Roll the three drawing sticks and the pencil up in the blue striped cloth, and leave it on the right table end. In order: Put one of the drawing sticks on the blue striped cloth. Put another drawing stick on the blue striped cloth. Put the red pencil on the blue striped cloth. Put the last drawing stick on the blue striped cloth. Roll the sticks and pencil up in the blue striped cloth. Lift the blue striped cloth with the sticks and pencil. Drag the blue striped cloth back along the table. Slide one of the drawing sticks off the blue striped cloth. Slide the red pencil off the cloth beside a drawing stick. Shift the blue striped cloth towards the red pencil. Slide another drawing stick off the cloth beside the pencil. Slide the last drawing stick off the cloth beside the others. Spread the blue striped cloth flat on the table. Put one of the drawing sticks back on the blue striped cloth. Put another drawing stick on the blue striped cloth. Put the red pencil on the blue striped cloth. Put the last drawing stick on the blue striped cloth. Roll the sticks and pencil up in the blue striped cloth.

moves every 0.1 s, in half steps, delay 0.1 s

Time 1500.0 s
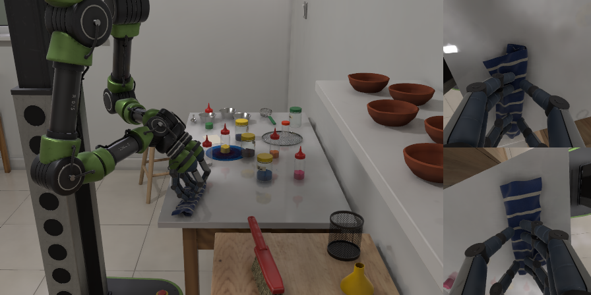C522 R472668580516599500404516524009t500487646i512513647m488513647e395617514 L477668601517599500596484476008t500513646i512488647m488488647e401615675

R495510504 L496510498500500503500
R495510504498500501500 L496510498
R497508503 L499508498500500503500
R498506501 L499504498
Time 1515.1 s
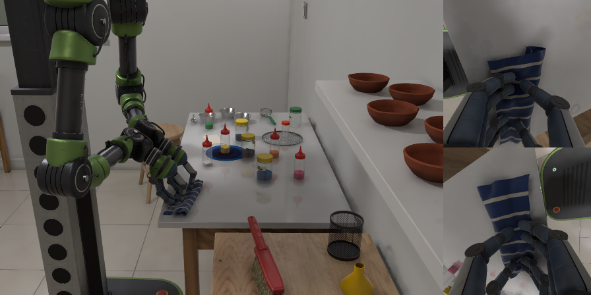C522 R460672582533594500408532524009t500487646i512511646m488513647e403615504 L467672603533595499592468477008t500513645i512488647m488489646e408611689

Ri500516505 Lm500489504
Ri500517505m500500501
hold
Rm500499500
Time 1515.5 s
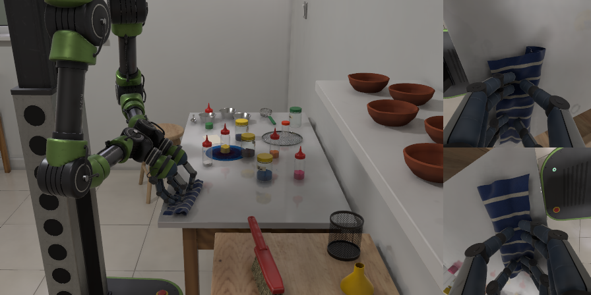C522 R460672582533594500408532524009t500487646i512511646m488513647e403615504 L467672603533595499592468477007t500513645i512488647m488489646e408611689

hold
Ri500517505 Lm500488504
hold
Ri500518506
hold
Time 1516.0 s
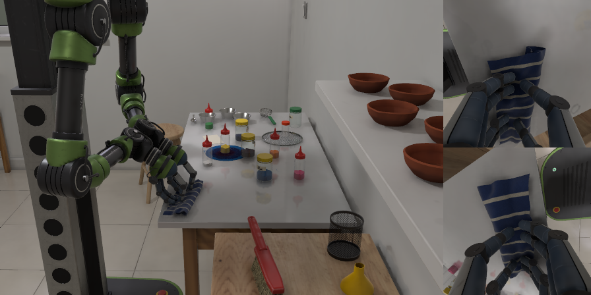C522 R460672582533594500408532524008t500487646i512511646m488512647e403615504 L467672603533595499592468477007t500513645i512488647m488489646e408611689

hold
R499508498i500519505 Lm500487504
hold
hold
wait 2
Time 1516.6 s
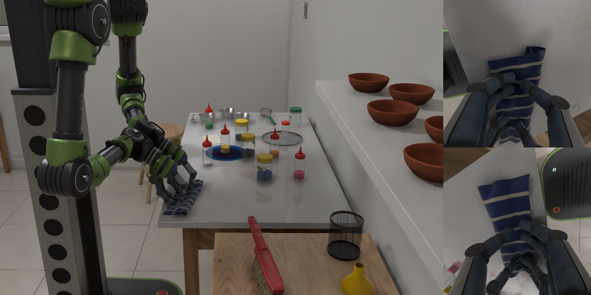C522 R460672582533594500408532524008t500487646i512511647m488512647e403615504 L467672603533595499592468477008t500513645i512488647m488489646e408611689

Ri500520505
hold
Lm500486504
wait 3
Ri500521505
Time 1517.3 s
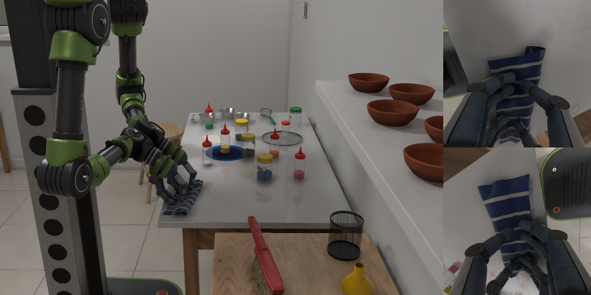C522 R460672582533594500408532524008t500487646i512511647m488512647e403615504 L467672603533595499592468477008t500513645i512488647m488488646e408611689

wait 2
Lm500486504
hold
Ri500521504
hold
Ri500521504
hold
Ri500520505 Lt500501500i500499500m500486504
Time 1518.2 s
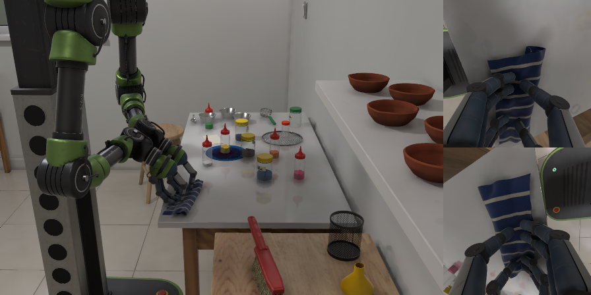C522 R460672582533594500408532524009t500487646i512513646m488512647e403615504 L467672603533595499592468477008t500513645i512488647m488488647e408611689

L501504502
R502504499t500499500i500521505m500501500 L501502502501500502500m500485504
R502502499500500503500 L501500502t500501500i500499500m500485504
R503500497501500504500t500498500i500522505m500502500 L503498500503500503500t500502500i500498500m500484503
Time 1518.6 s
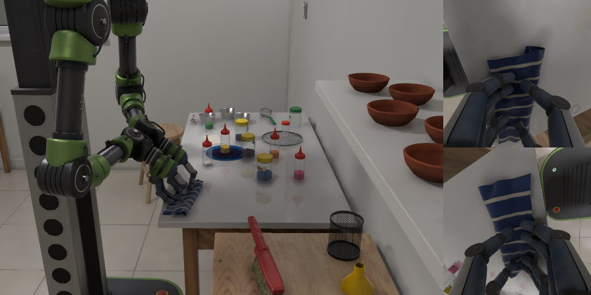C522 R461672582533594500408532524011t500486646i512515646m488513647e403615504 L467672603532595499592469477010t500514645i512487647m488486647e408611689

R504498499499500506500 L503496500502500506500
R507496499501500507500t500497500i500520504m500503500 L504494499501500507500t500503500i500497500m500486502
R507494499499500508500i500517503 L506492501501502507500
R510492500500500510500t500496500i500516502m500504500 L507490499502502509500t500504500i500496500m500490500
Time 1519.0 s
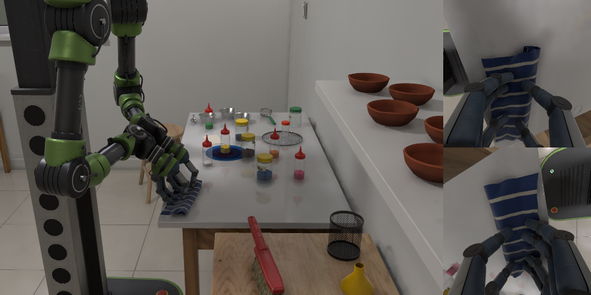C522 R462671582529596500407528523019t500484646i512524649m488515647e402615505 L468671603529596500593472477019t500516645i512485647m488476649e406611688

R510492500500500510500i500511501 L509490498500500510500m500495500
R513492500500500510500t500496500i500508499m500505500 L509490498502500512500t500504500i500495500m500504498
R513492500500500513500i500498498 L509492498500500513500m500509498
R513492500500500513500t500495500i500491497m500505500 L510492497500500513500t500504500i500495500m500507498
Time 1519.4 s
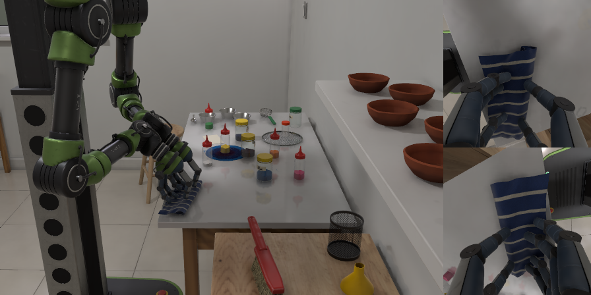C522 R463669582523597500405522523031t500480646i512536650m488519647e399615507 L469669603523597501595478476027t500520646i512481647m488471648e404612685

R513494500500500513500i500489498 L512494498500500513500
R513494500500500513500t500495500i500493498m500505500 L512496498500500513500t500505500i500496500m500499500
R513496500499500514500m500503500 L510496500499500514500i500497500m500498500
R513496500499500514500t500496500i500501500m500504500 L510496497499500514500t500505500i500496500m500496500
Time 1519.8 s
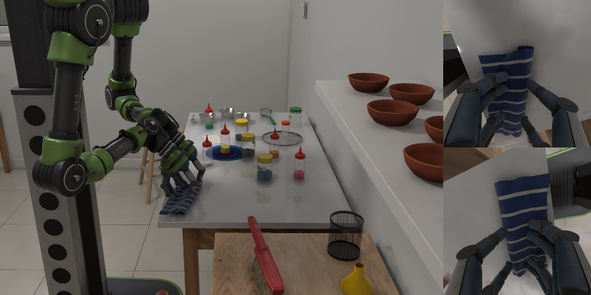C522 R465668582515599500404514523033t500475646i512526647m488524647e397616511 L471668603515599500596486476032t500525646i512476647m488476647e401613681

R513496500500500513500i500502500 L509494498501500514500t500503500
R512496498500500513500t500496500i500504500m500504500 L509494498500500513500t500504500i500496500m500496500
R512496498500500513500 L509494498500500513500
R510496500500500510500t500497500i500503500m500503500 L509496498499500511500t500503500i500497500m500497500
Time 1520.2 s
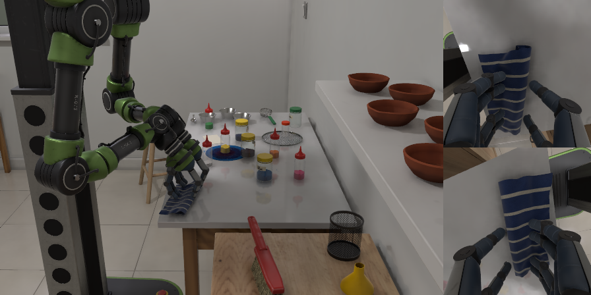C522 R467668582506600500403506523040t500471646i512528647m488528647e397617516 L472667602506600500597494476040t500529646i512472647m488472647e400615676

R506498501501500507500 L506496498499500508500
Ri500502500m500502500 L506498498499500506500i500498500m500498500
R500500500 L503498497501500504500
hold
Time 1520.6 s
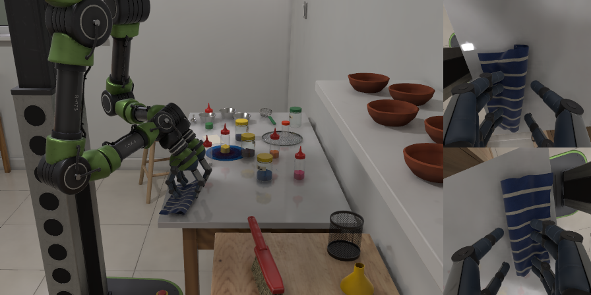C522 R468667582502600500403502523045t500469646i512530647m488530647e397618518 L474667602501600500597499476045t500532646i512470647m488470647e400616672

hold
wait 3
R500500500498500501500i500499500 L500502500m500501500
R500502500500500503500 L500504500
R502504499m500499500 L500508500500500503500t500499500i500501500
